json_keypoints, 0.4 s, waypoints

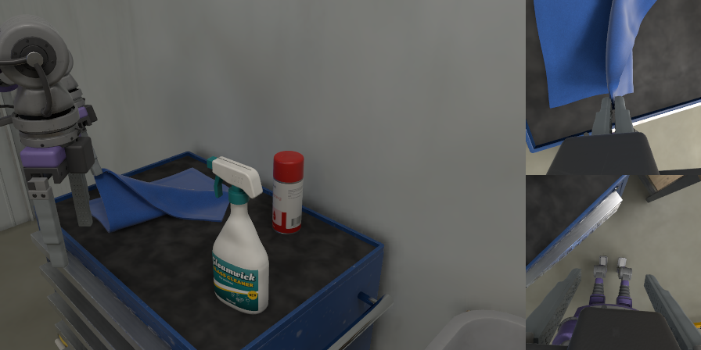R 413 25 235, 0 0 -100, 0 -100 0, 80. L 297 430 132, 26 -9 -96, 61 -76 23, 3. Camera 660 -480 581, 0 89 -45, 100 0 0
{"right": {"points": [413.0, 24.7, 354.5, 413.1, 74.8, 234.6, 413.1, -25.2, 234.5]}, "left": {"points": [266.2, 440.3, 246.9, 304.5, 420.9, 134.3, 290.3, 438.5, 128.8]}}

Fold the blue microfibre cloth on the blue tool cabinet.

{"right": {"points": [413.0, 25.0, 354.5, 413.1, 75.0, 234.5, 413.1, -25.0, 234.5]}, "left": {"points": [196.0, 500.6, 204.0, 249.5, 462.1, 103.2, 237.5, 476.6, 93.5]}}
